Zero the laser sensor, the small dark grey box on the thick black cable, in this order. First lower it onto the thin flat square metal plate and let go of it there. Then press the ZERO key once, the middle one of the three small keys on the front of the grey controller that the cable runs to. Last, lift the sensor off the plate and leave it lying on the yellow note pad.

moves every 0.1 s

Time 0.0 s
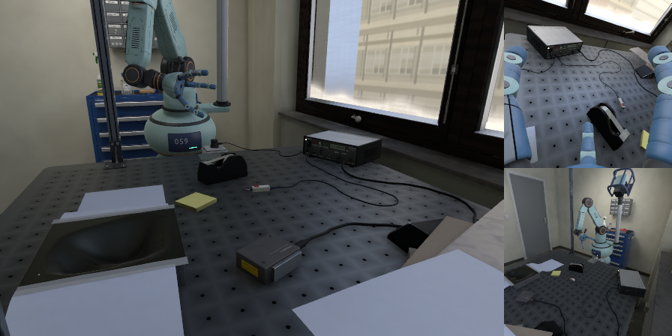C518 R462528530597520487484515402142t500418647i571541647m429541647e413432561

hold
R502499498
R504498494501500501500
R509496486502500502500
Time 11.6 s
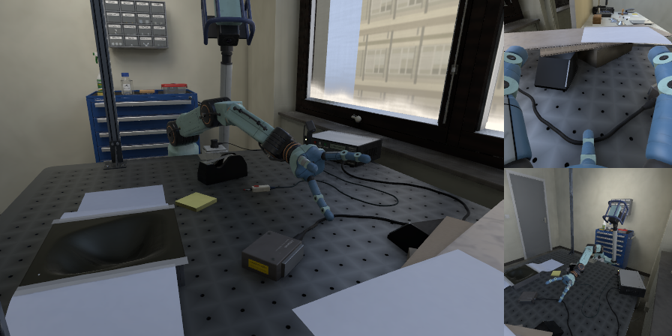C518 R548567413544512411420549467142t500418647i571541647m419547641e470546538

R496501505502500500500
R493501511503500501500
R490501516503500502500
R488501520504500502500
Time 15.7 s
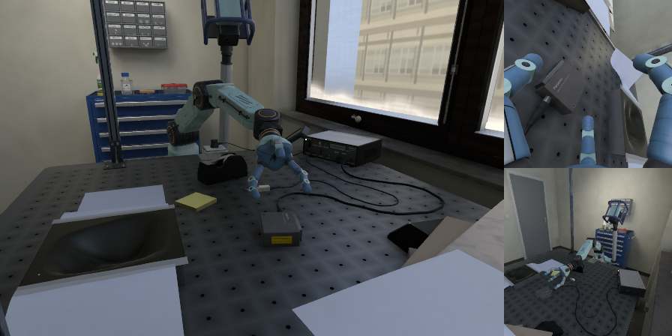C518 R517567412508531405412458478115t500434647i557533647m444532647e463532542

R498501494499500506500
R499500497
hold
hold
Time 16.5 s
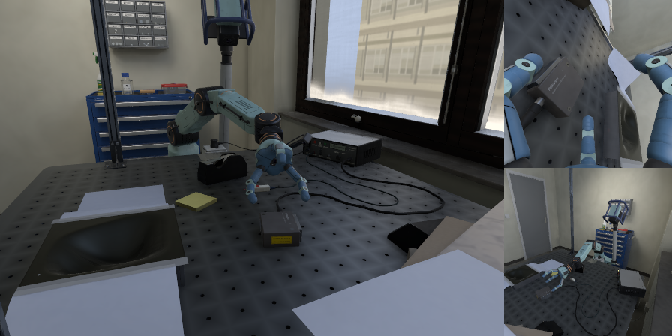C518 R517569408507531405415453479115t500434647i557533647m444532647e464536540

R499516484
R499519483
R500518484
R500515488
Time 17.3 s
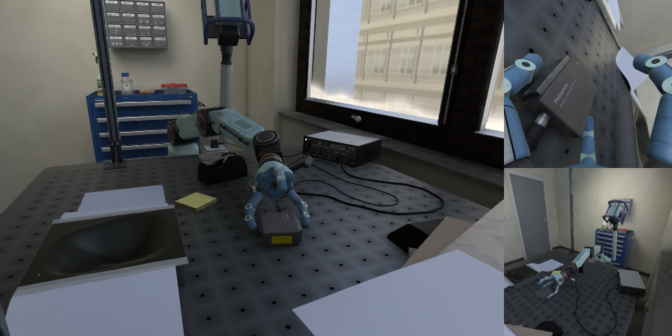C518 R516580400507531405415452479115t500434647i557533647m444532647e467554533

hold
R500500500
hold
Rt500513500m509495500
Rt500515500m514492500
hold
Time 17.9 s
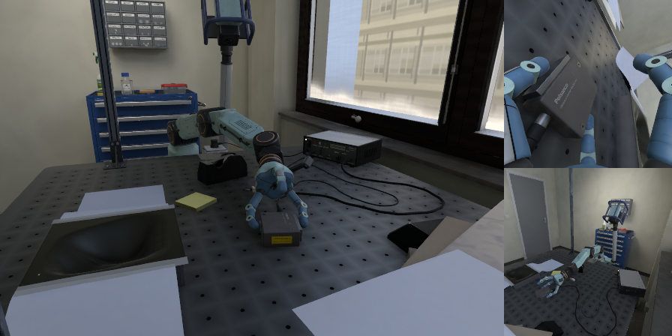C518 R516580400507531405415452479102t500445647i557533647m451528647e467554533

hold
Rt500510498m506496500
Rt500513497m509494499
Rt500516497m512492499
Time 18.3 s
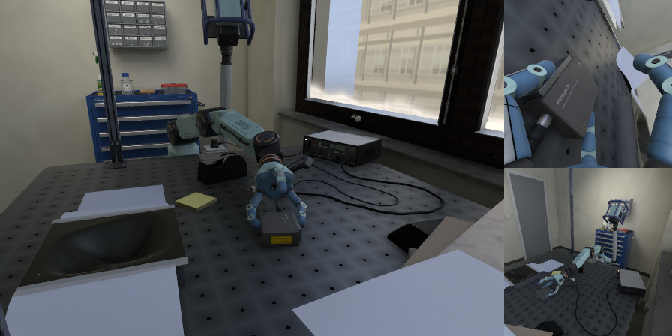C518 R516580400507531405415452478097t500450646i557533647m455528647e467554533

Rt500516497m515488498
Rt500515498m515485498
Rt500514499m513482498
hold
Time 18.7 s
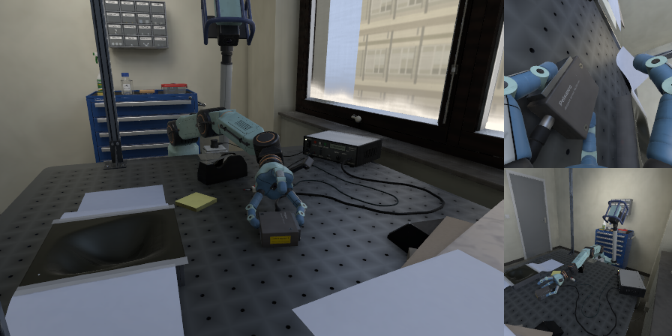C518 R516580400506531405415452479096t500452646i557533647m455529646e467554533

hold
hold
hold
R500499501
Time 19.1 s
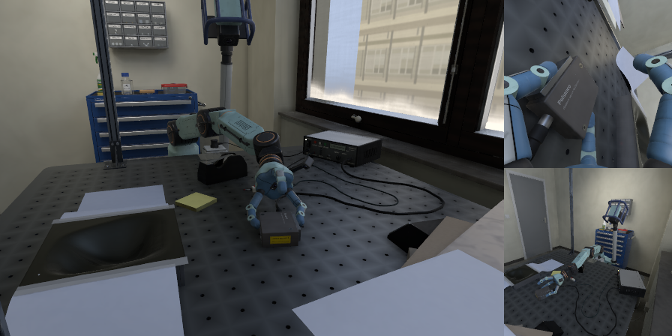C518 R516580400507531405415452479096t500451646i557533647m454528647e467554533

hold
hold
R500499500
hold
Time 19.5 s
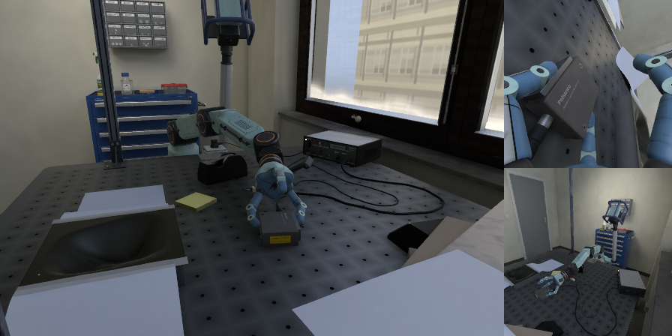C518 R516580400507531405415452479096t500451646i557533647m454528647e467554533

hold
R499497501
R499493502
R499487503500501500500
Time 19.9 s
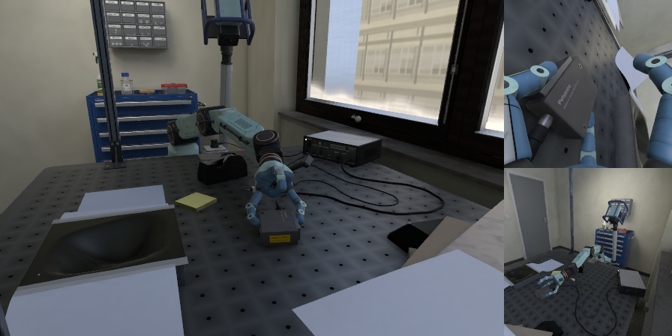C518 R516579400507531405415452479096t500451646i557533647m454528647e466552533

R500481506
R499472510499502499500
R498464515499504498500
R499458519500506497500
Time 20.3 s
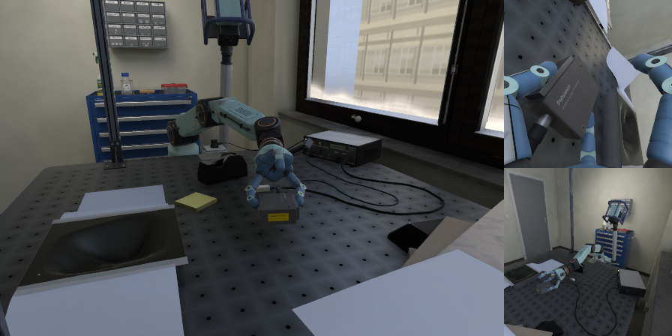C518 R516568404503530405413453482096t500451646i557533647m454527647e466544537

R499455524500507497500
R498455529500508497500
R498457533500509496500
R497459538500509496500
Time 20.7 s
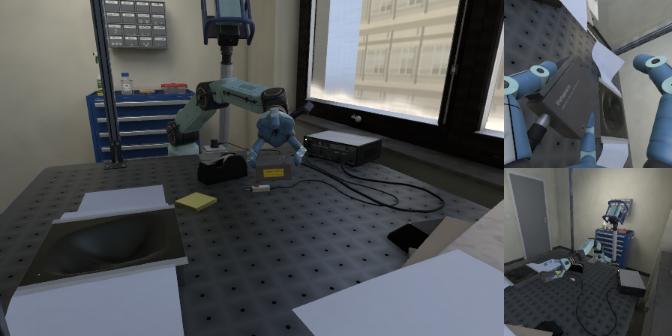C518 R515549416494529405410458493096t500451646i557533647m454527647e466529545

R497463541501508497500
R497465543502508497500
R496468545502508496500
R495472548502508496500
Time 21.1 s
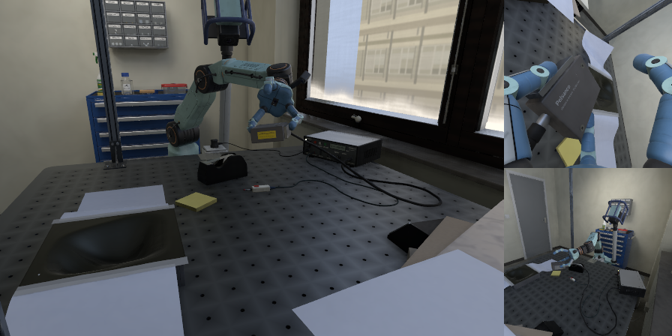C518 R513534434484531406407462503096t500451646i557533647m454527647e463515556

R494476550502509497500
R494482551502509497500
R493486553503509497500
R491490554503508498500
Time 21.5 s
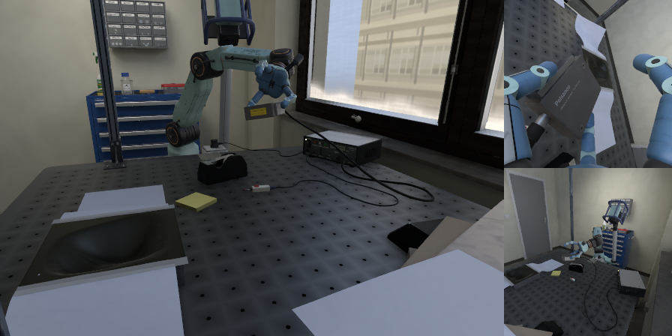C518 R509525456475534409407466513096t500451646i557533647m453527647e458504568

R491493554503508498500
R490496554503509498500
R489499553503510498500
R486504551503510499500
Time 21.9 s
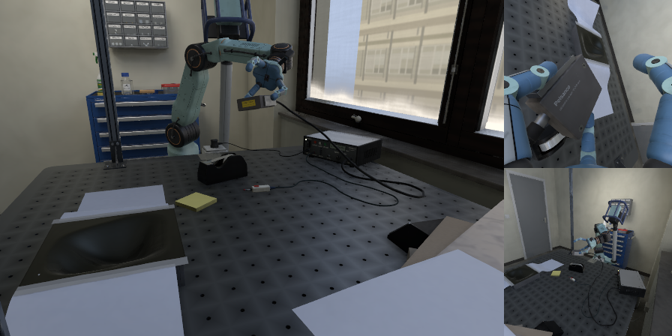C518 R504523479465537414408468524096t500451646i557533647m453527647e451496577

R483508550503510500500
R480513548503511500500
R478517546503512501500
R476519546503512502500
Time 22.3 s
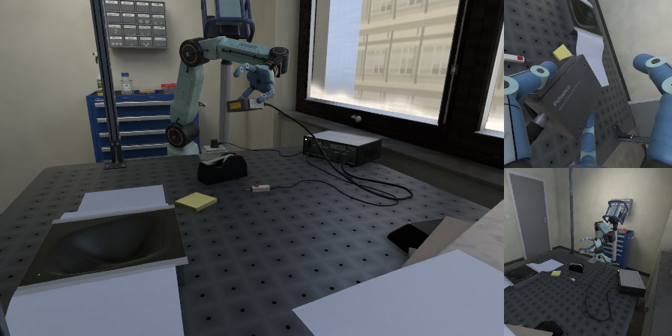C518 R495528500452540421413467536096t500451646i557533647m453527647e445492583

R475521546503512502500
R475522544503512503500
R476524543503511504500
R476527541502511505500
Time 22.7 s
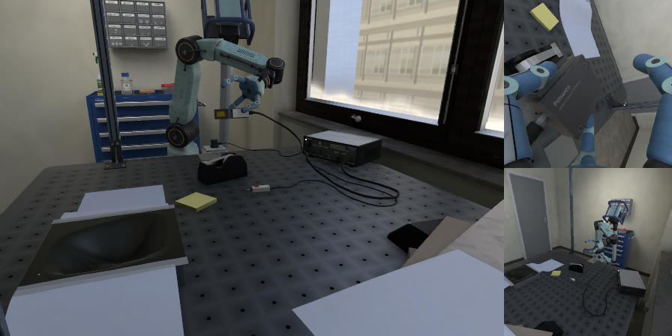C518 R483537519439539431421463549096t500451646i557533647m453527647e441490586

R475529540502511505500
R477531538502511505500
R477533536502510506500
R478534533501508506500
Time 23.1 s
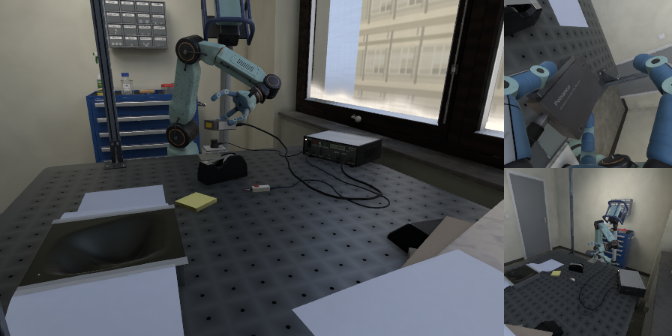C518 R474548534428535440431457558096t500451646i557533647m453527647e441490586

R480534531501506504500
R483532526501505503500
R486531522
R490529517
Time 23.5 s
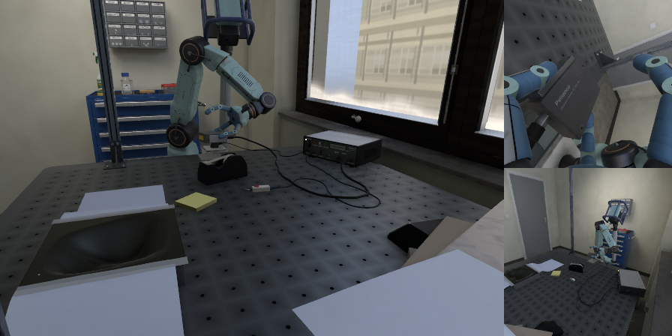C518 R464564547422530446438453563096t500451646i557533647m453527647e445491586

R492525513501501500500
R495520509
R498515505
R499509503
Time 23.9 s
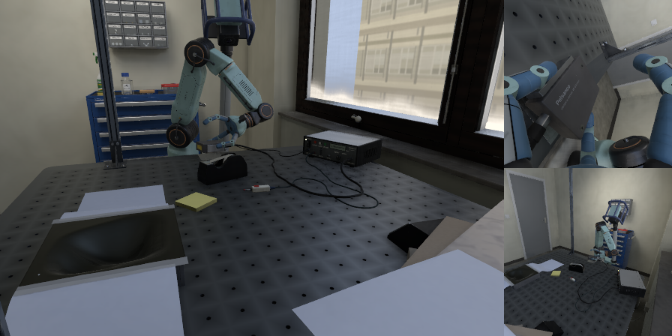C518 R462573551421530447439453563096t500451646i557533647m453527647e449493586

R499506502
hold
hold
hold
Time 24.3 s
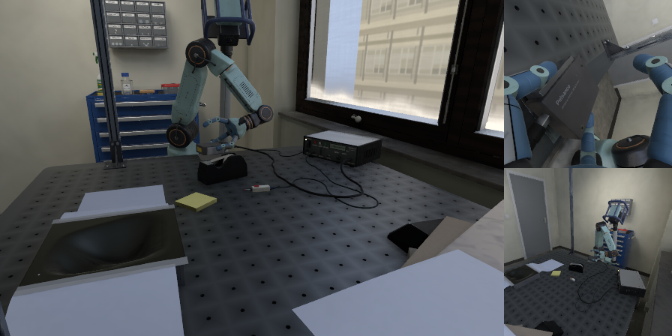C518 R461575552421531447439452563097t500451646i557533647m453527647e450493586

R500501500
R500502500
R500504500
R500505500
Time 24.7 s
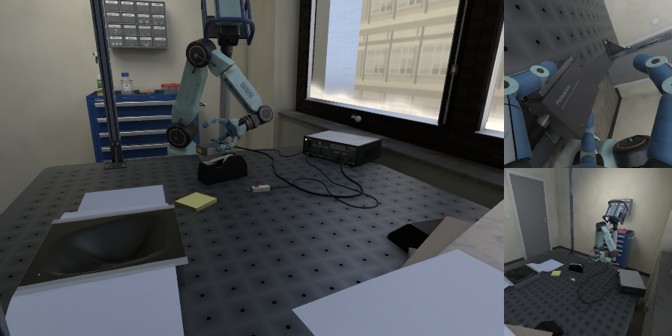C518 R461576552421531447439452563097t500451646i557533647m453527647e451493585

R500505500
R500505500501499499500
R500505500
R500504500
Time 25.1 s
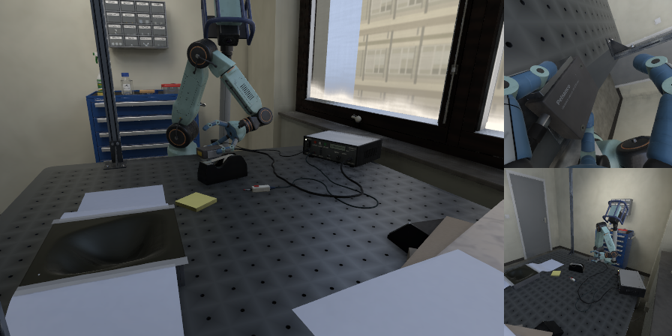C518 R461578552421532447438452563097t500451646i557533647m453527647e452494585

R500504500
R500504500
R500499500
hold
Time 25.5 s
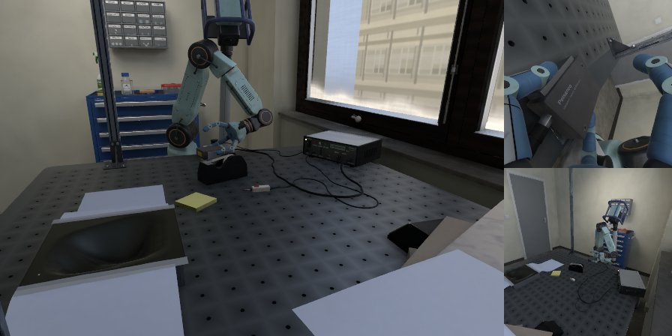C518 R462579551421532447438452563096t500452646i557533647m455529646e452494585

hold
hold
hold
hold
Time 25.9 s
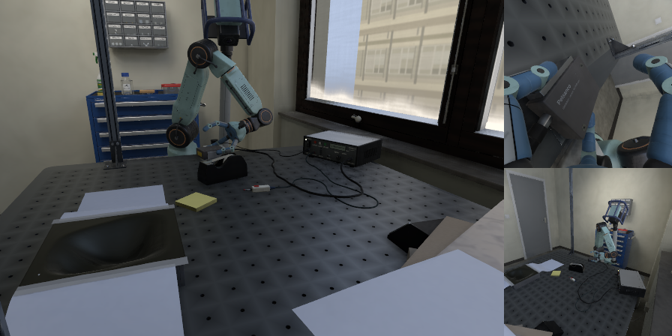C518 R461579551422532447438452563096t500451646i557533647m455528646e452494585

Rt500493500m494504500
Rt500479499m488507500
Rt500473496m485508499
R500501500t500474494m492505499
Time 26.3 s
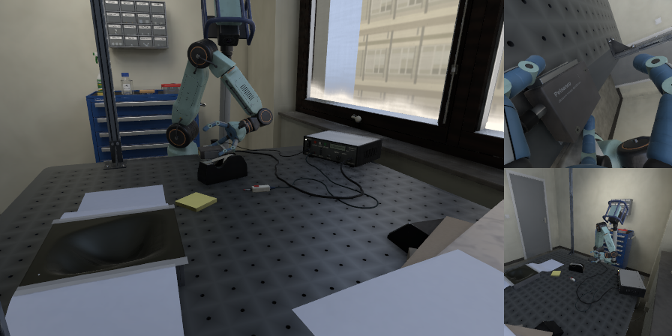C518 R461578551422532447438452562116t500432645i557533647m445534647e452494585

Rt500496500m501499500
Rt500510503m504494500
Rt500514504m507491500
Rm508489500
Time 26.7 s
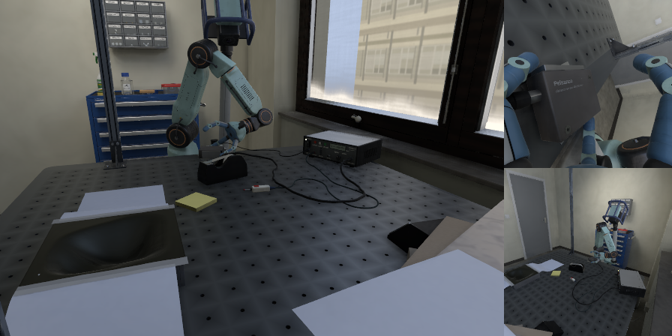C518 R461579552422532447438452562115t500432646i557533647m447532646e452494585

R500500500t500507501m509490500
Rt500511500
Rt500514500m508494501
Rt500515500m506497502
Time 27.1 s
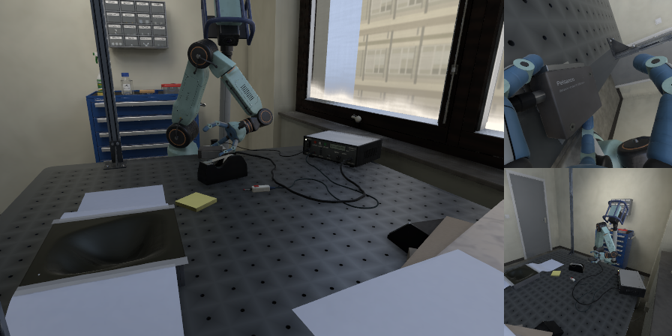C518 R461579552422532447438452562110t500436646i557533647m449529646e452494585

Rt500516500m504499502
Rt500513501m504498502
hold
hold
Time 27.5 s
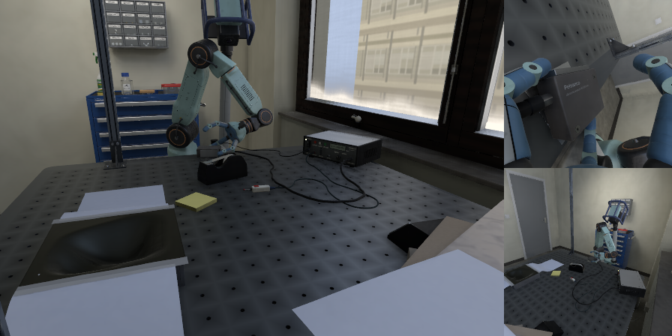C518 R461579551422532447438452562108t500444647i557533647m446535648e452494585

Rt500493500m501496499
Rt500497500m501498500
Rt500501500i501500500m499501500
Rt500501500i503502500m497503501
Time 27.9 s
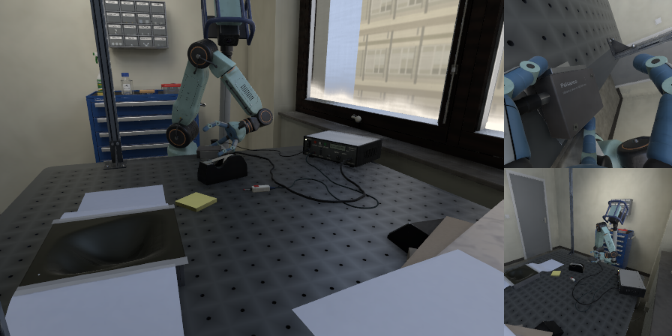C518 R461579552422532447438452562110t500441647i557533647m446535647e452494585

Rt500498500i505503500m496503500
Rt500488500i506504500m491504500
Rt500485500i504502500m489503499
Rt500490499i502501500m487502498
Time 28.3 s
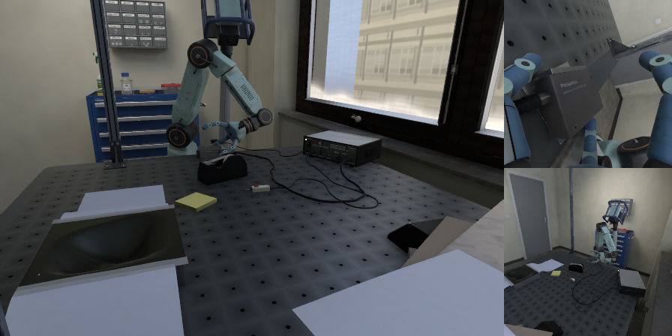C518 R461579551422532446438452562126t500430647i563536647m442539648e452494585

Rm488501497
Rm487501497
Rm486500496
R500501501499501500500m486500496
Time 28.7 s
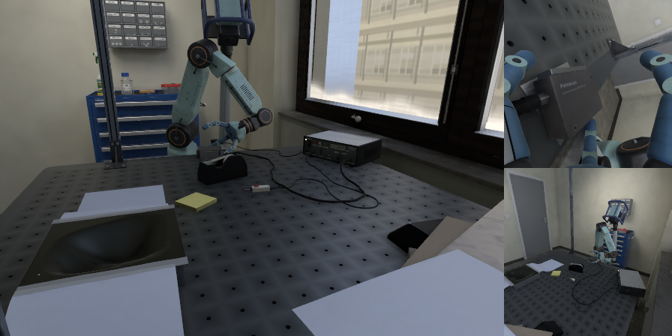C518 R461578551422531446438452562130t500427646i563536647m439540648e452494585

Rm485500496
R500500500m484499495
R500499500
R500499501m483498495
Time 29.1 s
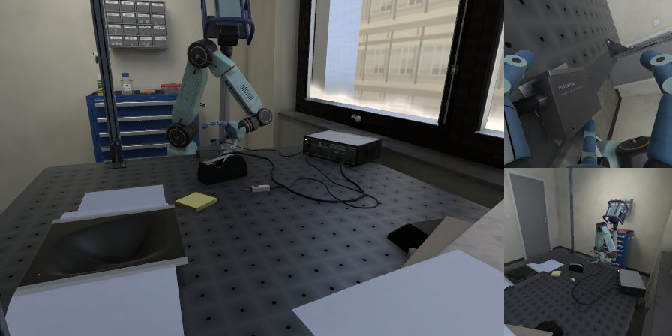C518 R461578551421531447439452562132t500427646i563536647m437540648e452494585

R501498501m484498495
R501496501m484499494
R502494501m485499494
R503489501
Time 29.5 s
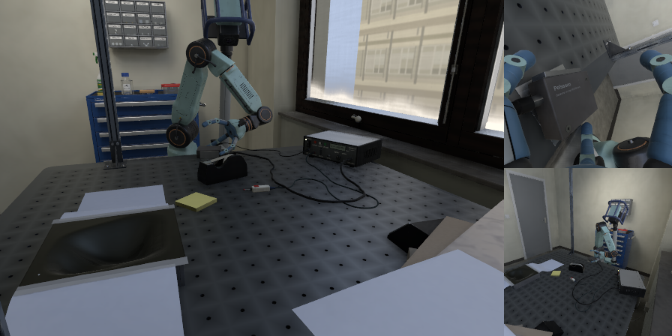C518 R461576551421531446438452562135t500427646i563536647m430538645e451493585

R502485499
R501479497m499500500
R501476496m512499504
R500479497m515499504
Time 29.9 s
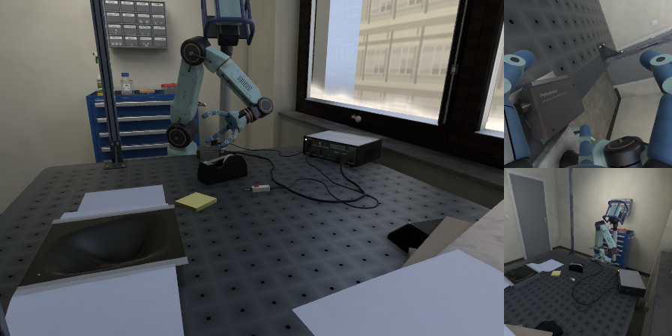C518 R462567550421531447439452563136t500427646i563536647m428537645e445491586

R500485498
R501492499
R501497499
hold
hold
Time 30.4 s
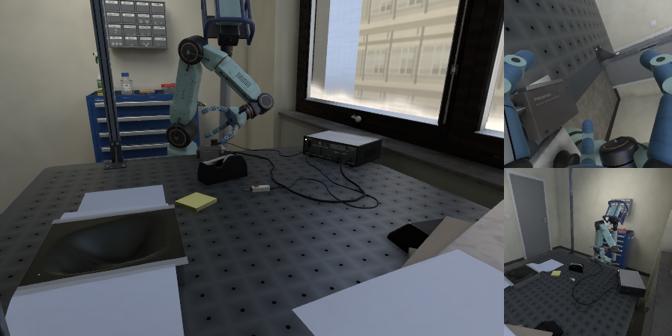C518 R462564550421531447439452563131t500427646i563536647m436537646e443491587

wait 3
R500501500
hold
hold
R502499500500498499500
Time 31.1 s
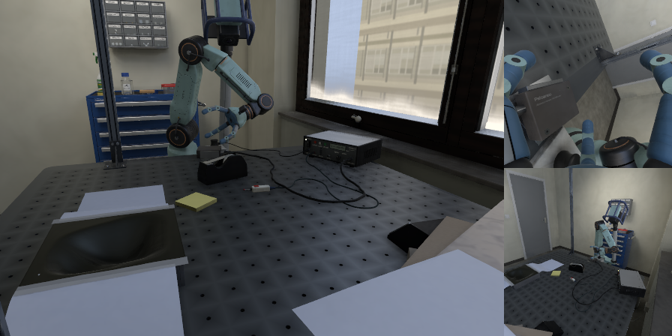C518 R462564550421531447439452563131t500427646i563536647m436537646e443491587

R504497499500496498500
R506494499501494496500
R509492499501492494500
R513489499501488492500
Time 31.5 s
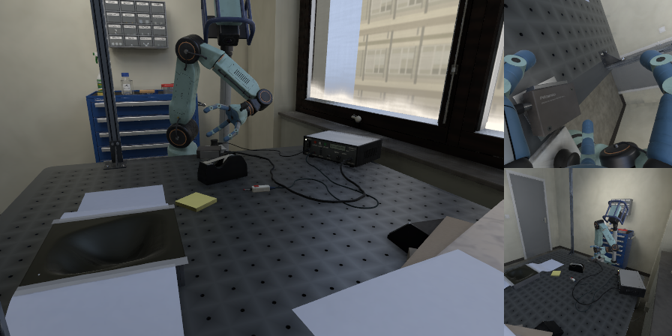C518 R465562549428536441431456557131t500427646i563536647m436537646e439489588

R516487499501486491500
R517487499501485491500
R518488498501484490500
R519491497501484490500
